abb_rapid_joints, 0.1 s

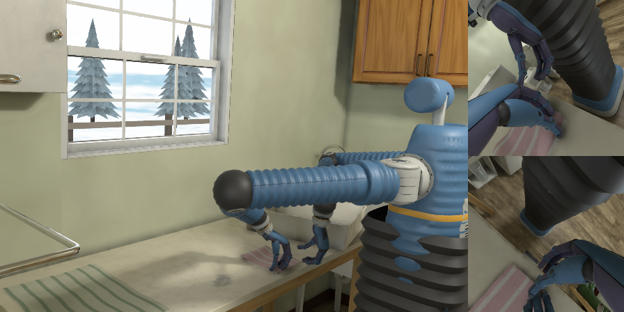R joints 82 4 -103 125 69 -88 -56, 380 156 72, 71 0 -71, -71 0 -71, 36, tips 15 16 145, 23 67 142, 6 67 143, -11 68 137. L joints 91 65 -118 125 112 -50 -72, 441 246 18, 0 -1 -100, 42 91 -1, 26, tips 15 -21 145, 23 -62 142, 6 -62 142, -11 -63 137. Torso joints 456. Camera -521 1585 703, 66 -73 -16, -73 -68 5
T_ROB_R: MoveAbsJ [82.4,4.3,-103.1,125.5,68.8,-87.8,-56.5], vmax, fine, tool0;
T_ROB_R: g_MoveTo 36.4;
T_ROB_R: Set_thumb [14.9,15.6,144.7];
T_ROB_R: Set_index [22.9,66.8,142.0];
T_ROB_R: Set_middle [5.6,67.2,142.5];
T_ROB_R: Set_ring [-11.0,67.6,137.1];
T_ROB_L: MoveAbsJ [90.8,64.8,-117.5,124.9,112.2,-49.7,-72.4], vmax, fine, tool0;
T_ROB_L: g_MoveTo 25.7;
T_ROB_L: Set_thumb [15.0,-21.1,144.5];
T_ROB_L: Set_index [22.7,-61.9,141.8];
T_ROB_L: Set_middle [5.9,-61.9,141.9];
T_ROB_L: Set_ring [-10.7,-62.6,137.2];
Set_torso [456.4];

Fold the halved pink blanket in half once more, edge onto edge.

T_ROB_R: MoveAbsJ [82.4,4.2,-103.1,125.4,68.9,-87.8,-56.5], vmax, fine, tool0;
T_ROB_R: g_MoveTo 36.5;
T_ROB_R: Set_thumb [15.0,15.5,144.7];
T_ROB_R: Set_index [22.9,66.6,142.3];
T_ROB_R: Set_middle [5.6,67.0,142.5];
T_ROB_R: Set_ring [-10.9,67.7,137.1];
T_ROB_L: MoveAbsJ [90.6,64.8,-117.5,124.6,112.3,-49.7,-72.7], vmax, fine, tool0;
T_ROB_L: g_MoveTo 26.6;
T_ROB_L: Set_thumb [14.2,-20.4,144.5];
T_ROB_L: Set_index [22.8,-62.4,142.2];
T_ROB_L: Set_middle [5.9,-62.1,142.3];
T_ROB_L: Set_ring [-10.8,-63.2,137.2];
